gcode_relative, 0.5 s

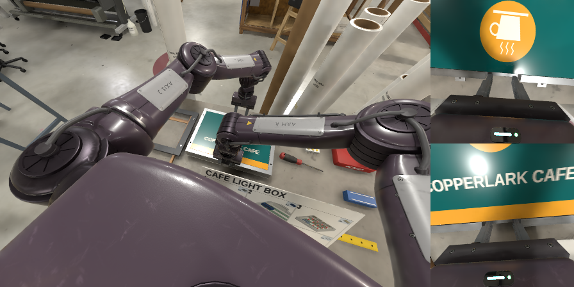R 355 123 929, 10 3 -99, 25 -97 0, 45. L 617 189 943, -10 -2 -99, -25 97 0, 42. Base. Head 32 60. Camera 115 37 1534, 42 26 -87, 52 -85 0

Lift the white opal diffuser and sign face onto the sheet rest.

T1 G91 G1 X-0.8 Y0.3 Z0.2
T2 G91 G1 X0.0 Y-1.8 Z1.6
